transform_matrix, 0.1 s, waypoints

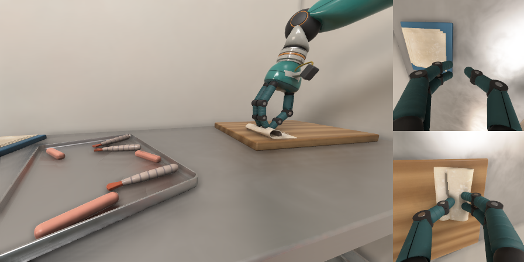R 497 -321 895, 2 30 -95, 9 95 30, 11, tips 0 -16 146, 12 13 146, -12 13 147. L 495 322 938, 24 0 -97, -97 1 -24, 21, tips 0 20 145, 12 -18 147, -12 -18 147. Base. Head -18 12. Camera 183 -29 957, 93 -30 -21, -31 -95 0
right matrix: -0.995 0.093 0.021 0.497 0.095 0.950 0.297 -0.321 0.008 0.298 -0.955 0.895; gripper: 0.011; thumb: 0.000 -0.016 0.146; index: 0.012 0.013 0.146; middle: -0.012 0.013 0.147
left matrix: -0.009 -0.970 0.241 0.495 -1.000 0.010 0.002 0.322 -0.004 -0.241 -0.970 0.938; gripper: 0.021; thumb: 0.000 0.020 0.145; index: 0.012 -0.018 0.147; middle: -0.012 -0.018 0.147
base: 0.000 0.000 0.000
head: -0.313 0.209

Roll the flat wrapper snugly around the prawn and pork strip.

right matrix: -0.995 0.090 0.030 0.497 0.095 0.920 0.379 -0.323 0.006 0.381 -0.925 0.893; gripper: 0.010; thumb: 0.000 -0.015 0.146; index: 0.012 0.013 0.147
left matrix: -0.011 -0.970 0.241 0.495 -1.000 0.010 -0.005 0.322 0.002 -0.241 -0.970 0.938; index: 0.012 -0.018 0.146
